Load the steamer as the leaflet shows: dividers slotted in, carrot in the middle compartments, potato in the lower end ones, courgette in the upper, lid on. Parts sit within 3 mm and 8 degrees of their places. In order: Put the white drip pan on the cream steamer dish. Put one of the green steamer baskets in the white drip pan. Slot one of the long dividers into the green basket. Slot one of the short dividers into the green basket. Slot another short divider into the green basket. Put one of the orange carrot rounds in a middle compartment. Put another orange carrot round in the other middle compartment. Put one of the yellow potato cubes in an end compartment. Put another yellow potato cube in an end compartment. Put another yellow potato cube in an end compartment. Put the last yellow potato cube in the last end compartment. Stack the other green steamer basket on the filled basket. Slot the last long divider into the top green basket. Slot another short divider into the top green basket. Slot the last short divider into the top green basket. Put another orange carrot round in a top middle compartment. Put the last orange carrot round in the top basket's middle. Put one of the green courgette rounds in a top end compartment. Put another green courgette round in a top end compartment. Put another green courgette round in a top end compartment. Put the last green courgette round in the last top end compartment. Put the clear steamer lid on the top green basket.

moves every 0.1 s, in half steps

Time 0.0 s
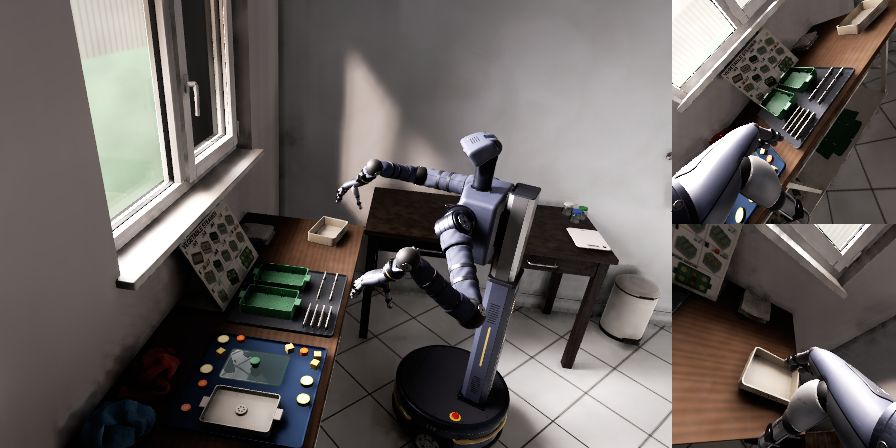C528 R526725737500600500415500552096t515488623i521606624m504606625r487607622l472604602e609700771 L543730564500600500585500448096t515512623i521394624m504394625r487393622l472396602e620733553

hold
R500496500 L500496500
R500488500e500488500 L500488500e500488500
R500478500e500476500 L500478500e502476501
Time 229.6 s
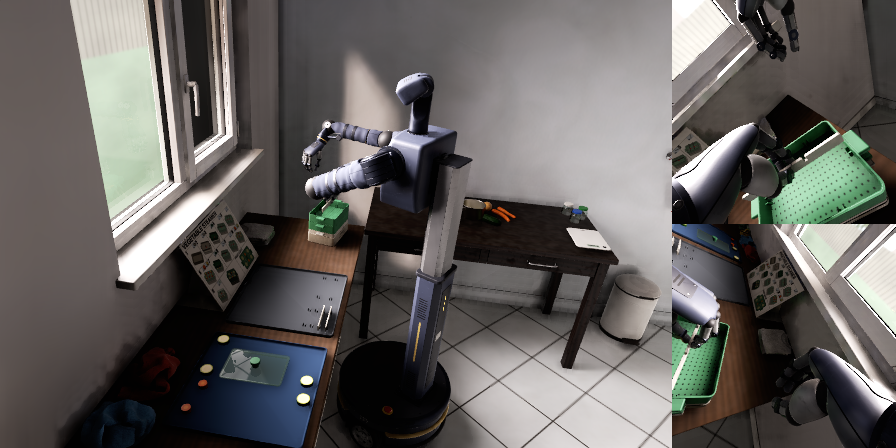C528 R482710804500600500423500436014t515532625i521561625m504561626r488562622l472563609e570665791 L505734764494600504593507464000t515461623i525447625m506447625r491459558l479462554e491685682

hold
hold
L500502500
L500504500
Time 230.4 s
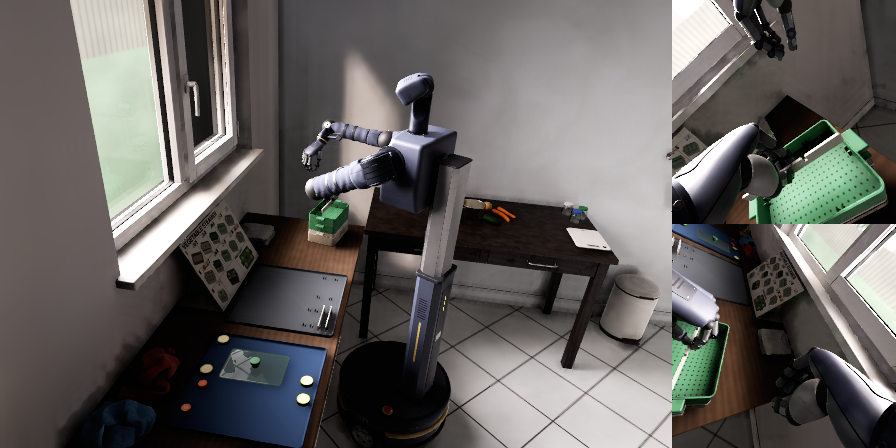C528 R482710804500600500423500436014t515532625i521561625m504561626r488562622l472563609e570665791 L505735764493600504593507463000t515461623i525447625m506447625r491459558l479462554e491685682

L497516497490496511500
L501518498493498508500
L501516498
L501512503
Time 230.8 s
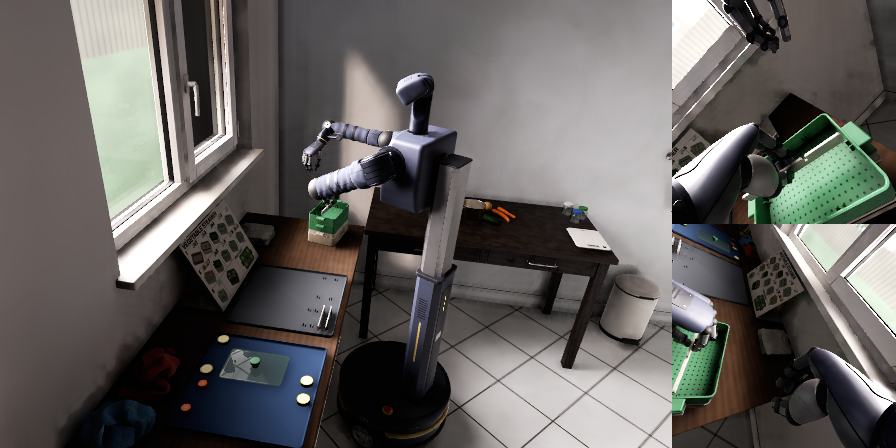C528 R482710804500600500423500436014t515532625i521561625m504561626r488562622l472563609e570665791 L504739763489599499593510464000t515461623i525447625m506447625r491459558l479462554e493686684

L503508505
L503508505
L501510503503500499500
L501512498505500497500
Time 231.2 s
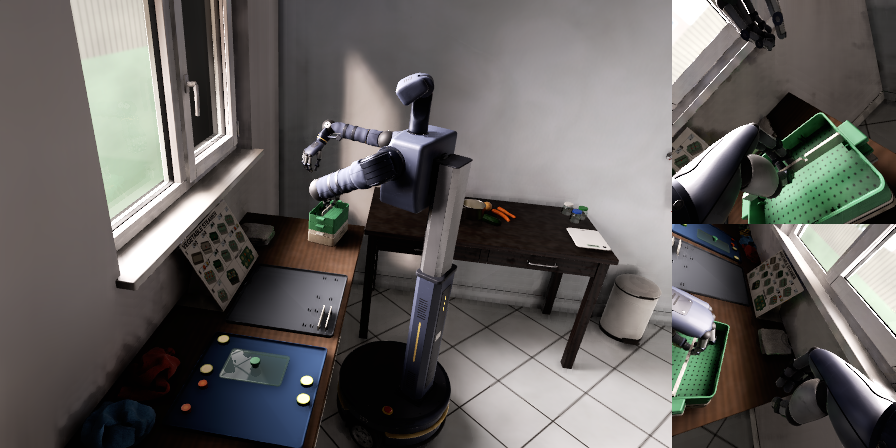C528 R482710804500600500423500436014t515532625i521561625m504561626r488562622l472563609e570665791 L505741764489599500593510464000t515461623i525447625m506447625r491459558l479462554e495687684

L500514494507500498500
L499516496505500497500
L501518498
L500518500
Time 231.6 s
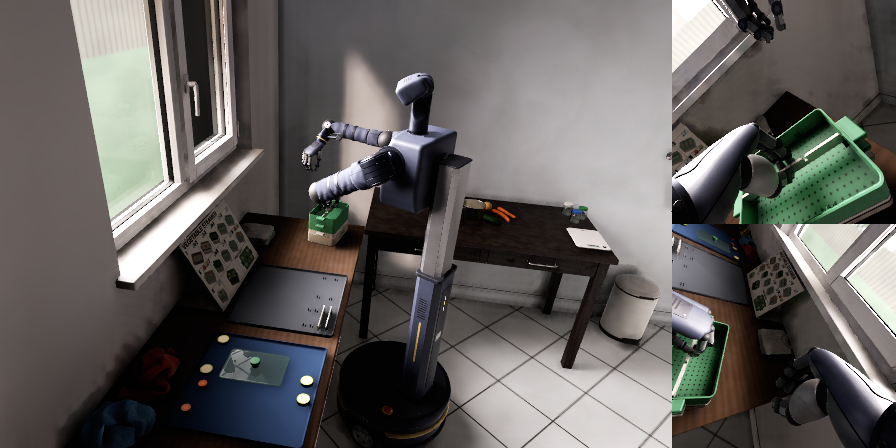C528 R482710804500600500423500436014t515532625i521561625m504561626r488562622l472563609e570665791 L505745764491600503593510464000t515461623i525447625m506447625r491459558l479462554e494689682

L500518500
L500516500
L498512499e501498504
L498508499
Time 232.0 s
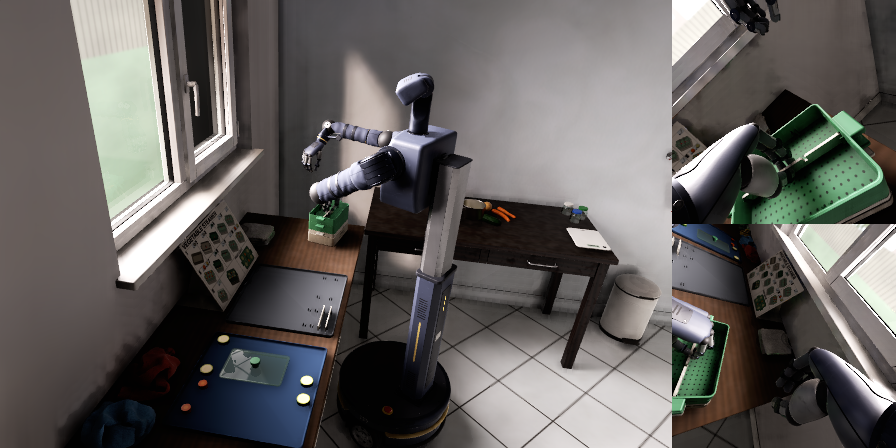C528 R482710804500600500423500436014t515532625i521561625m504561626r488562622l472563609e570665791 L504748764490600503593510464000t515461623i525447625m506447625r491459558l479462554e495690682

hold
hold
Lt501488496i498506498m500506497l500501500
Lt500496499i499502499m500502499l500500501
Lt500501500i500499500m500499500l500499500
